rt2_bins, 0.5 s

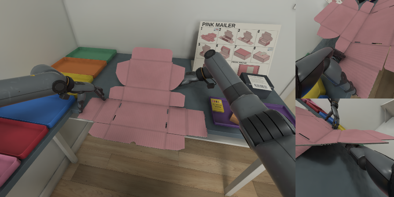R 732 -51 784, 6 29 -96, 18 94 29, 28, tips 58 103 74, 33 142 96, 6 153 102, -22 145 97. L 563 339 797, 2 -1 -100, -84 53 -2, 96, tips 17 12 122, 29 -104 124, 6 -106 124, -18 -106 121. Base. Head 9 41. Camera 131 12 1243, 74 11 -66, 15 -99 0

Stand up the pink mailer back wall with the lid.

0 116 132 144 123 128 135 182 128 128 128 128 128 128 128 128 128 128 128 128 128 128 128 128 128 128 0 128 128 128 128 128 128 128 128 129 128 128 128 128 128 128 128 128
